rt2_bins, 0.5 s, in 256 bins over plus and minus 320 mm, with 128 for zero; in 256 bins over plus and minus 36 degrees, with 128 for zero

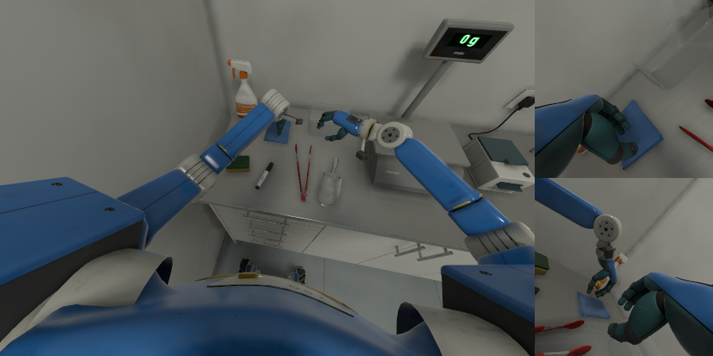R 647 -113 1061, 33 42 -85, 55 64 53, 35, tips 15 22 124, 21 72 125, 4 72 125. L 715 56 985, 2 1 -100, -100 0 -2, 24, tips 15 -28 124, 21 -66 125, 4 -67 125. Base. Head 10 57. Camera 123 10 1519, 53 9 -84, 17 -99 0

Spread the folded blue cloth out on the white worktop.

0 130 130 127 132 120 141 159 128 128 128 128 128 128 128 128 128 135 124 122 128 126 128 188 128 128 128 128 128 128 128 128 128 128 128 128 128 128
